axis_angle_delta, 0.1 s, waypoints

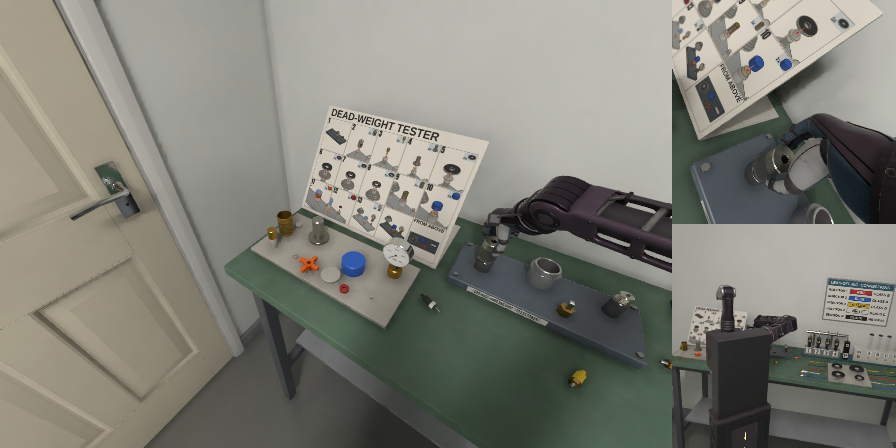R 524 -398 92, 0 0 -100, 96 -28 0, 32, tips 12 16 105, 20 60 106, 6 61 106, -8 34 56, -18 33 50. Base. Head -7 40. Camera 136 -14 507, 77 -9 -64, -12 -99 0

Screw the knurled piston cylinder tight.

position: 0.1 0.0 0.0; rotation: 0.00 0.01 -1.00 19.0; gripper: 1.7; thumb: 0.1 0.7 -0.1; index: 0.0 -0.3 0.0; middle: 0.0 -0.6 -0.2; ring: 0.0 0.0 0.0; little: 0.0 0.0 0.0
base: 0.0 0.0 0.0
